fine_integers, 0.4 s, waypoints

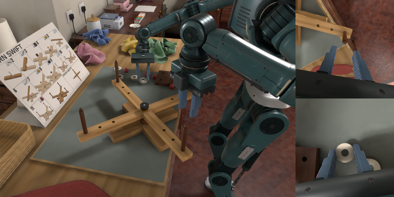R 506 -37 33, -12 49 -86, 97 24 1, 35. L 274 425 251, 0 1 -100, -72 70 0, 34. Base. Camera 272 927 645, 17 -79 -59, -98 -21 0
50562,-3682,3348,-16526,-21220,-4554,3478,27403,42492,25076,-12182,28891,58,3357,0,0,0

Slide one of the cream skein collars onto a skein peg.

54794,3732,17202,-19406,-19133,-5285,2483,27392,42498,25077,-12181,28889,50,3357,-5,5,2
